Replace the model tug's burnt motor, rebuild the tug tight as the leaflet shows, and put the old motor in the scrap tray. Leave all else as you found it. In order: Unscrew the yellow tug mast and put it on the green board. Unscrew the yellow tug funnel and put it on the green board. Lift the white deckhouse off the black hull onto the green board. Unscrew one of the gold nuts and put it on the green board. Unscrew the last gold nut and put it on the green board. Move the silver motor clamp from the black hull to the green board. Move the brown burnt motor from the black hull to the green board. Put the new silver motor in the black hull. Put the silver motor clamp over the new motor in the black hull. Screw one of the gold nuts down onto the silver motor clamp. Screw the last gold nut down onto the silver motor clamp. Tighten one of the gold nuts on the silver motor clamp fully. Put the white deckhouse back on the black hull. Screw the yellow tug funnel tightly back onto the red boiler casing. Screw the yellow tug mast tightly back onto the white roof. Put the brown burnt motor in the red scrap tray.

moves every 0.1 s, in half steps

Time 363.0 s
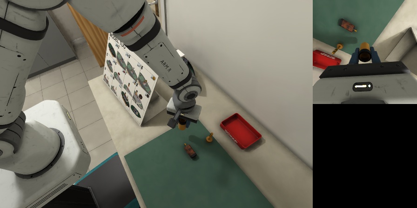C555 R515644329500600500407500538032e466507314

R526464608500436500500
R523464609502434499500
R518462609503434501500
R514462608501434502500
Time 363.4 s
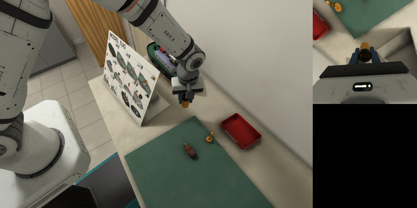C555 R520636352499600500400499491032e463508325

R510462610500434500500
R504462612502434499500
R500462611502434499500
R493464610502432499500
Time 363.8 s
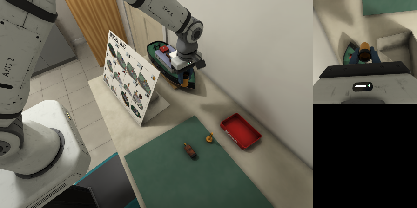C555 R521629375500600500416499446032e460511335

R488464609502432499500
R484462609502434499500
R479462609500434500500
R472464607500434500500
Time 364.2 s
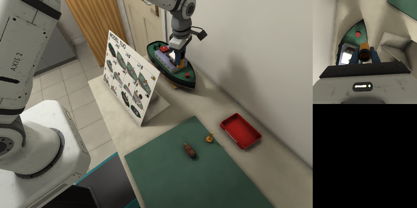C555 R518621397500600499450499413032e456514345

R468464606503436501500
R463464604503438501500
R460464603502438499500
R456470604500436500500
